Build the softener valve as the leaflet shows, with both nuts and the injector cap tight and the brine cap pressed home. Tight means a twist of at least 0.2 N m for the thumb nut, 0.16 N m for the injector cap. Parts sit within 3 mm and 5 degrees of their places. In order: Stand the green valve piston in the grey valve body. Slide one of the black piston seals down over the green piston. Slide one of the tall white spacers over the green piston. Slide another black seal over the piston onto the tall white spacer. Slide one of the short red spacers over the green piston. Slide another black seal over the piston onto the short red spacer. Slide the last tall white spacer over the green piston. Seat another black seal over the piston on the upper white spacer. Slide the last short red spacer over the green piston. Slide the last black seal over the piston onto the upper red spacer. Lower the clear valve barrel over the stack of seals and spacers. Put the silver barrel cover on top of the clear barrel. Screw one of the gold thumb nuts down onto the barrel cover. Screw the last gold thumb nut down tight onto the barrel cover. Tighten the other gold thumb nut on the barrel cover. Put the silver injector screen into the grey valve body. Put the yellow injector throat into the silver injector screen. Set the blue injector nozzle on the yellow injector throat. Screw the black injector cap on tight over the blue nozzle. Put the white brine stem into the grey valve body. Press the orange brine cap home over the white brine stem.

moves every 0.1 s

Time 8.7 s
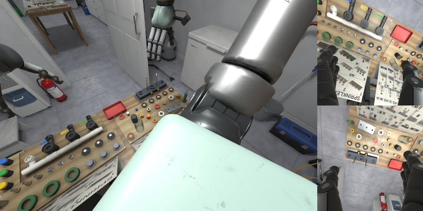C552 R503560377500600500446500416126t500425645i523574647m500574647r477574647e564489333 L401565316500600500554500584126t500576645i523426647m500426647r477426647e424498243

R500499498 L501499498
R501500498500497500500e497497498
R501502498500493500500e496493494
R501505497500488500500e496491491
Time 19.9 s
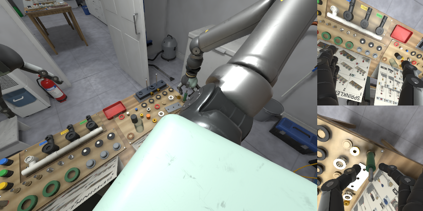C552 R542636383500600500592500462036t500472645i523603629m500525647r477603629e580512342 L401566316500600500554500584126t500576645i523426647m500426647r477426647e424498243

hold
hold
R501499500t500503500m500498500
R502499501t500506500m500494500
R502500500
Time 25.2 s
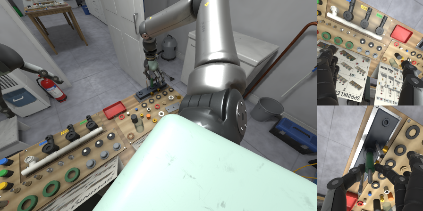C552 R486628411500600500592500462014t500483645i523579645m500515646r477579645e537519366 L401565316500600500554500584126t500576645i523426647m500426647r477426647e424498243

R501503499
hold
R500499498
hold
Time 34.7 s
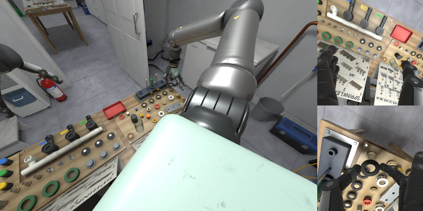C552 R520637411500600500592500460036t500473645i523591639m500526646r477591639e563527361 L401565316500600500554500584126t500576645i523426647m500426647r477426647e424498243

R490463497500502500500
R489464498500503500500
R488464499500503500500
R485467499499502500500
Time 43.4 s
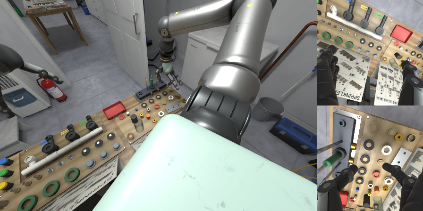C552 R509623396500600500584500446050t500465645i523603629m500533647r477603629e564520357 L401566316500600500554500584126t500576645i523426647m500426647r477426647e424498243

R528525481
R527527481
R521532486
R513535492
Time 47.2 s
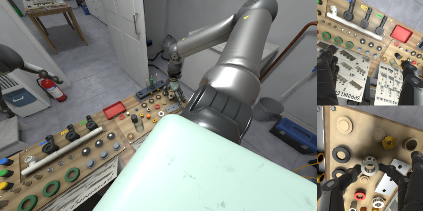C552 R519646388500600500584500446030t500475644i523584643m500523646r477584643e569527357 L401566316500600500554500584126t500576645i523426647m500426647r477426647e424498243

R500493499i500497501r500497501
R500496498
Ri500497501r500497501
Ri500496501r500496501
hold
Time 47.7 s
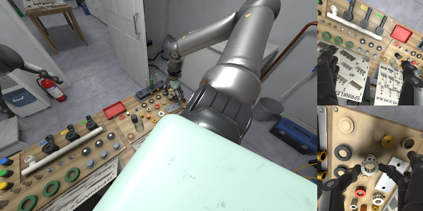C552 R519644388500600500584500446030t500475644i523578645m500523646r477578645e569526357 L401566316500600500554500584126t500576645i523426647m500426647r477426647e424498243

hold
R497491502
R493482505
R489474508
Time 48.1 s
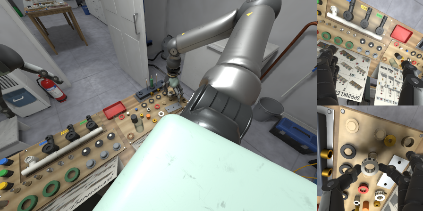C552 R517641389500600500584500446030t500475644i523577645m500523646r477577645e569525356 L401566316500600500554500584126t500576645i523426647m500426647r477426647e424498243

R486469510
R485467510
R486467510
R485467510
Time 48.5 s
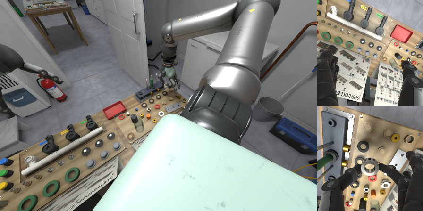C552 R510625395500600500584500446030t500475644i523577645m500523646r477577645e567523357 L401566316500600500554500584126t500576645i523426647m500426647r477426647e424498243

R485469510e485490504
R482473512e476480504
R478478514
R473486516e465486508
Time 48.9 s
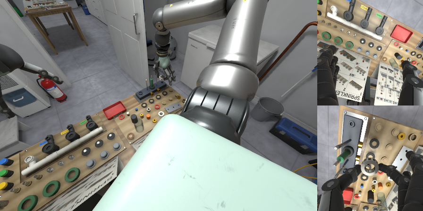C552 R501615401500600500584500446030t500475644i523577645m500523646r477577645e559517359 L401566316500600500554500584126t500576645i523426647m500426647r477426647e424498243

R471494518
R471497520
R472498520
R477509515
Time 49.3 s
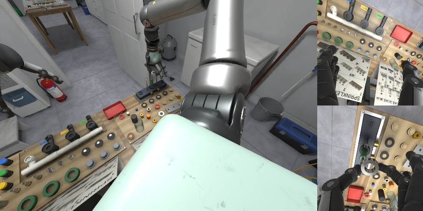C552 R489614410501600500584499446030t500475644i523577645m500523646r477577645e542513362 L401565316500600500554500584126t500576645i523426647m500426647r477426647e424498243

R485520509
R494521503
R499515500
R502507498
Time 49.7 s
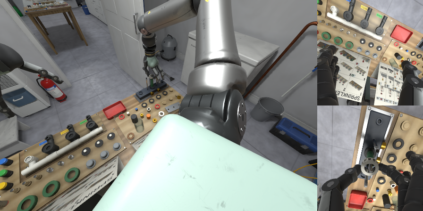C552 R486622412501600500584499446030t500475644i523577645m500523646r477577645e536516364 L401565316500600500554500584126t500576645i523426647m500426647r477426647e424498243

hold
hold
hold
R500503498
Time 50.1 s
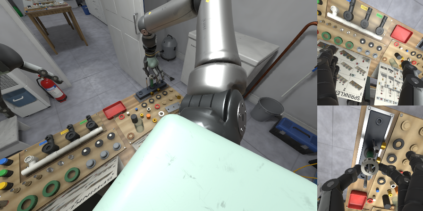C552 R486623412500600500584500446030t500475644i523577645m500523646r477577645e536517365 L401565316500600500554500584126t500576645i523426647m500426647r477426647e424498243

R500506497
R500509497
R501511498
R501512499
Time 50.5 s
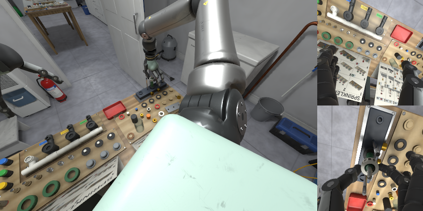C552 R486627412500600500584500446030t500475644i523577645m500523646r477577645e536518366 L401565316500600500554500584126t500576645i523426647m500426647r477426647e424498243

R500512499
R500511499
R501511499
R501511498
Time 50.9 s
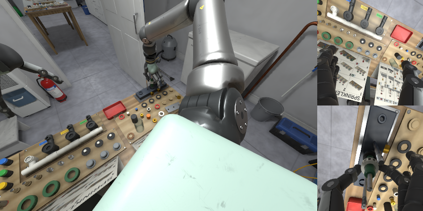C552 R486634412500600500584500446030t500475644i523577645m500523646r477577645e534521367 L401565316500600500554500584126t500576645i523426647m500426647r477426647e424498243

R501512498
R501512498
R501512499
R500509499
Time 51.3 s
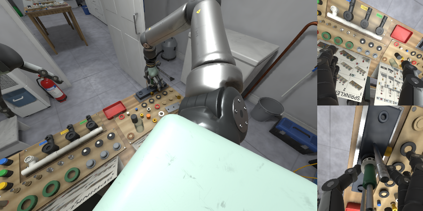C552 R486639412500600500584500446030t500475644i523577645m500523646r477577645e533524368 L401565316500600500554500584126t500576645i523426647m500426647r477426647e424498243

R499505499
hold
R501499498
hold
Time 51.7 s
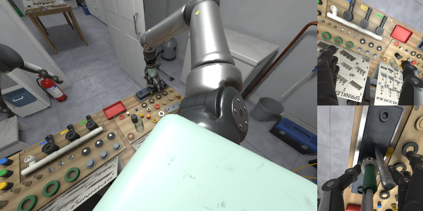C552 R486640412500600500584500446030t500475644i523577645m500523646r477577645e532525368 L401565316500600500554500584126t500576645i523426647m500426647r477426647e424498243

hold
Rt500506499m500491497
Rt500502499m500497499
Rt500499500m500501500
hold
Rt500499500m500501500
Rt500499500
Rt500496500i500505498m500504500r500505498
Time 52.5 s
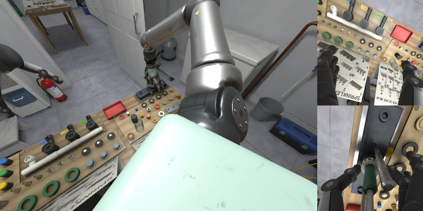C552 R486640412500600500584500446034t500473644i523577645m500525646r477577645e533525368 L401565316500600500554500584126t500576645i523426647m500426647r477426647e424498243

Rt500492500i500511495m500508500r500511495
Rt500492500i500514493m500508500r500514493
Ri500516490r500516490
Ri500515490r500515490
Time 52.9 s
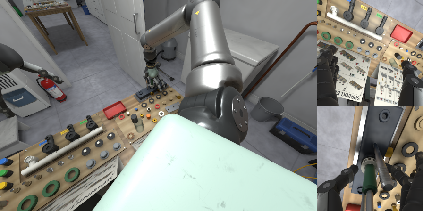C552 R486640412500600500584500446049t500466644i523592637m500533646r477592637e533525368 L401565316500600500554500584126t500576645i523426647m500426647r477426647e424498243

hold
R500497499i500507494r500507494
R500488499
R501478499
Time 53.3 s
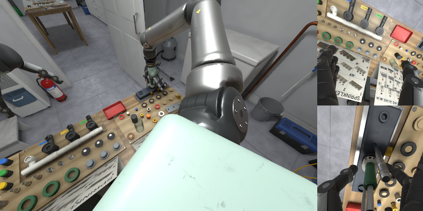C552 R486637412500600500584500446050t500465644i523599632m500533646r477599632e533524368 L401565316500600500554500584126t500576645i523426647m500426647r477426647e424498243

R501468498i500504496r500504496
R502462498i500504496r500504496
R502460498i500504496r500504496e505485494
R502462499
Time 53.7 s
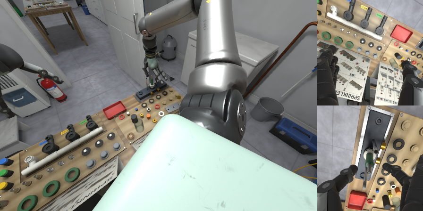C552 R486624412500600500584500446050t500465644i523598633m500533646r477598633e537517365 L401565316500600500554500584126t500576645i523426647m500426647r477426647e424498243

R501470499
R500479499
R500489499
Ri500504496r500504496
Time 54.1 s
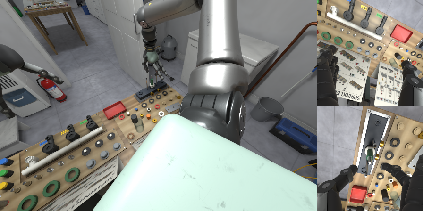C552 R486615412500600500584500446050t500465644i523598633m500533646r477598633e538513363 L401566316500600500554500584126t500576645i523426647m500426647r477426647e424498243

Ri500506494r500506494
hold
R502499497
R510498493i500504496r500504496
R521498488
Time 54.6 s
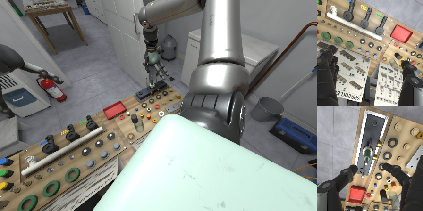C552 R489615410500600500584500446050t500465644i523599632m500533646r477599632e540513362 L401566316500600500554500584126t500576645i523426647m500426647r477426647e424498243

R532499484
R537504482
R533516484
R527529487i500504496r500504496
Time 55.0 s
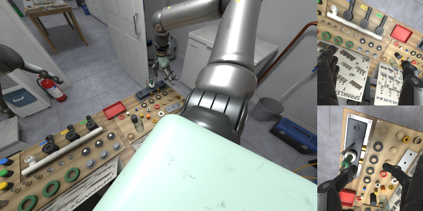C552 R503620404500600500584501446050t500465644i523598633m500533646r477598633e555517360 L401565316500600500554500584126t500576645i523426647m500426647r477426647e423498243

R519538491
R513542493
R510543495
R508541496i500504496r500504496
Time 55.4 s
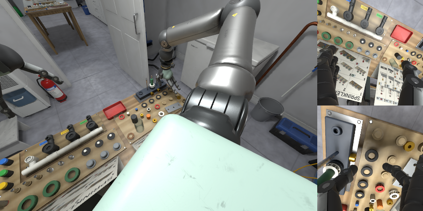C552 R509639402500600500584500446050t500465644i523598633m500533646r477598633e560527362 L401566316500600500554500584126t500576645i523426647m500426647r477426647e424498243

R505531497
R501519497
R500508498
Ri500504496r500504496
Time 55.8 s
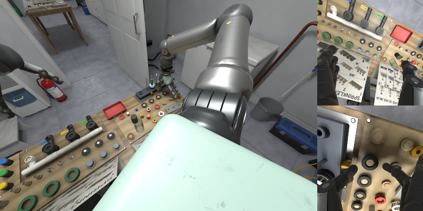C552 R509647402500600500584500446050t500465644i523598633m500533646r477598633e560533364 L401566316500600500554500584126t500576645i523426647m500426647r477426647e424498243

hold
R501498498
R501499498
R501501498i500504496r500504496
R500504498
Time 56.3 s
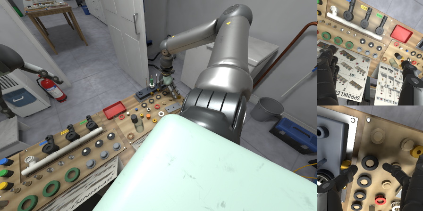C552 R509647401500600500584500446050t500465644i523598634m500533646r477598634e560534364 L401566316500600500554500584126t500576645i523426647m500426647r477426647e424498243

R500507499
R501509499
R501507498
R501504498i500504496r500504496
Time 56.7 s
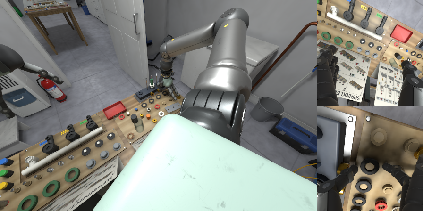C552 R509651401500600500584500446049t500466644i523597634m500533646r477597634e559536365 L401566316500600500554500584126t500576645i523426647m500426647r477426647e424498243

Rt500498501
hold
hold
R501500500t500502500i500506495m500497500r500506495
Rt500506500m500493500
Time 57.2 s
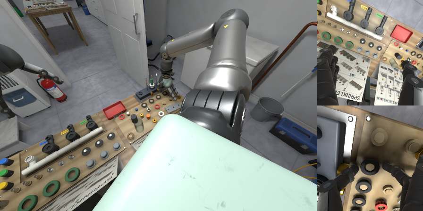C552 R509651402500600500584500446046t500468645i523599633m500532646r477599633e559536365 L401566316500600500554500584126t500576645i523426647m500426647r477426647e424498243

Rt500505500m500490500
Rt500504500m500495500
Rt500504500i500501499m500496500r500501499
Rt500501500m500499500
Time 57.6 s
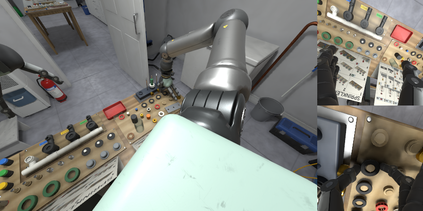C552 R509652402500600500584500446037t500472645i523603629m500526647r477603629e559536365 L401566316500600500554500584126t500576645i523426647m500426647r477426647e424498243

Rt500503499i500499501m500493498r500499501
Rt500506499i500495504m500488497r500495504
Ri500494505m500488497r500494505
Rt500507498i500494505r500494505
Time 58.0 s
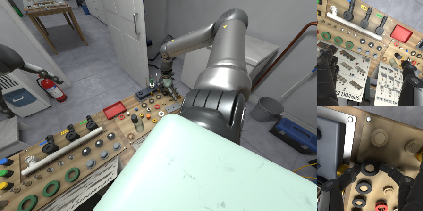C552 R509652402500600500584500446034t500472645i523599632m500525646r477599632e559536365 L401566316500600500554500584126t500576645i523426647m500426647r477426647e424498243

Rt500508498i500494505m500489497r500494505
Ri500494505r500494505
R501496498i500493505r500493505
R501494498e502502499
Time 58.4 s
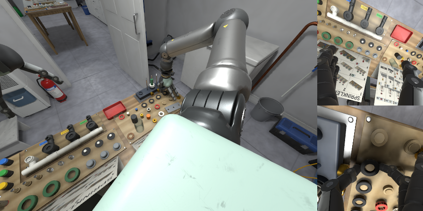C552 R509651402500600500584500446034t500473645i523594637m500525646r477593638e559536365 L401566316500600500554500584126t500576645i523426647m500426647r477426647e424498243

R502491499
R502490499i500496503r500496502
R501489499i500495503r500496503
R501489498
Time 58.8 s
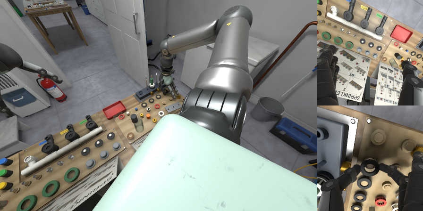C552 R509647402500600500584500446034t500473645i523587641m500525646r477587641e560534364 L401565316500600500554500584126t500576645i523426647m500426647r477426647e424498243

R501491498i500499500r500496502
R501494498i500499500r500501499
R501497498i500498501
Ri500496502r500499500
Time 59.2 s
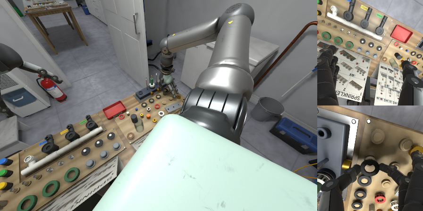C552 R509645402500600500584500446034t500473645i523584642m500525646r477587641e560533363 L401565316500600500554500584126t500576645i523426647m500426647r477426647e424498243

hold
hold
R499489498i500497501r500496502
R497479499
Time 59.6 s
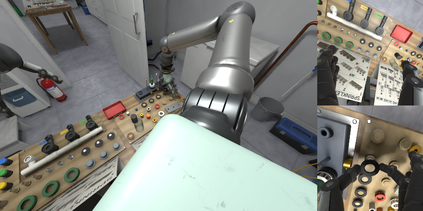C552 R509643402500600500584500446034t500473645i523581644m500525646r477583643e560532363 L401565316500600500554500584126t500576645i523426647m500426647r477426647e424498243

R495471500i500497501r500496502
R494467500
R493465500
R493465500
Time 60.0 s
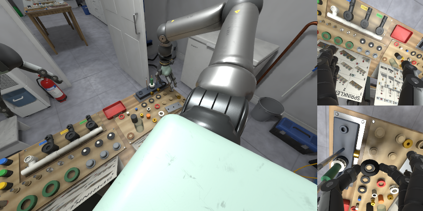C552 R506628403500600500584500446034t500473645i523578645m500525646r477579645e560524361 L401565316500600500554500584126t500576645i523426647m500426647r477426647e424498243

R491466502
R488467504
R481476508
R473486512
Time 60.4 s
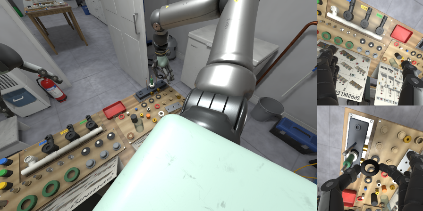C552 R499617406500600500584500446034t500473645i523578645m500525646r477579645e554517361 L401565316500600500554500584126t500576645i523426647m500426647r477426647e424498243

R468493514
R468497514
R476509510
R486520505
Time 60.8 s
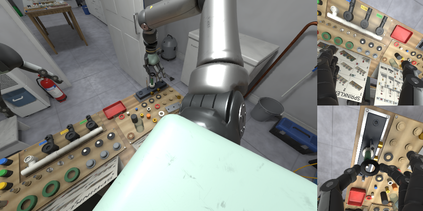C552 R487619411501600500584499446034t500473645i523578645m500525646r477579645e539515364 L401565316500600500554500584126t500576645i523426647m500426647r477426647e425498243

R495520502
R499514499
R501507498
hold
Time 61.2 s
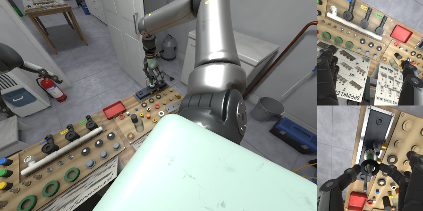C552 R486625412500600500584500446034t500473645i523578645m500525646r477579645e536518365 L401565316500600500554500584126t500576645i523426647m500426647r477426647e425497243

hold
hold
R500502498
R501506498
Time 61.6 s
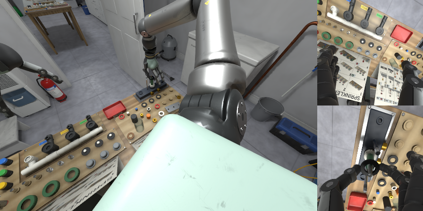C552 R486626412500600500584500446034t500473645i523578645m500525646r477579645e536518365 L401565316500600500554500584126t500576645i523426647m500426647r477426647e425498243

R501510498
R501512498
R501512498
R501511498
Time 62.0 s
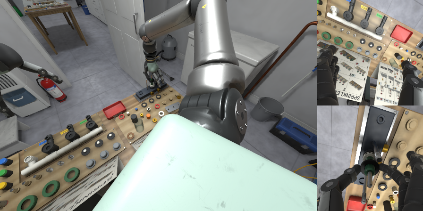C552 R486631412500600500584500446034t500473645i523578645m500525646r477579645e535521366 L401565316500600500554500584126t500576645i523426647m500426647r477426647e425498243

R501511498
R500512499
R500512499
R500511499
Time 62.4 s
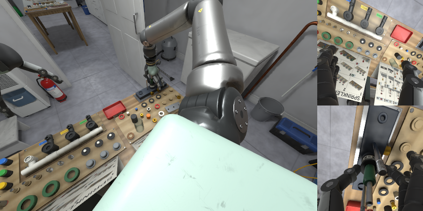C552 R486637412500600500584500446034t500473645i523578645m500525646r477579645e534523368 L401565316500600500554500584126t500576645i523426647m500426647r477426647e425498243

R500508499
R500504498
R500501498
hold
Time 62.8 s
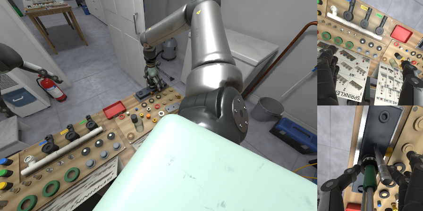C552 R486639412500600500584500446034t500473645i523578645m500525646r477579645e533525368 L401565316500600500554500584126t500576645i523426647m500426647r477426647e425498243

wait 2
Rt500504499m500495499
Rt500499500m500499500
Rm500501500
Rt500499500
Rt500499500m500501500
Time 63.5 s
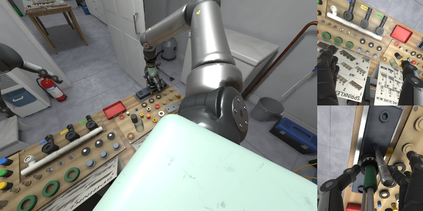C552 R486639412500600500584500446037t500472644i523578645m500526646r477579645e533525368 L401565316500600500554500584126t500576645i523426647m500426647r477426647e425498243

Rt500498500m500501500
Rt500494500i500502499m500505500r500502499
Rt500493500i500512494m500506500r500512493
Rt500495500i500517490r500516490
Ri500516490r500516489
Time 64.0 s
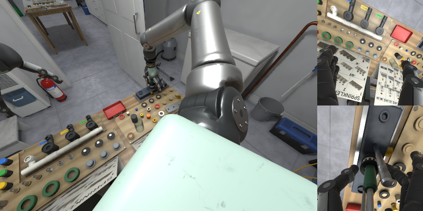C552 R486639412500600500584500446047t500466644i523587640m500532646r477588640e533525368 L401565316500600500554500584126t500576645i523426647m500426647r477426647e425498243

Ri500513491m500502500r500513491
Ri500509493
R501493499i500506495r500506495
R501484499
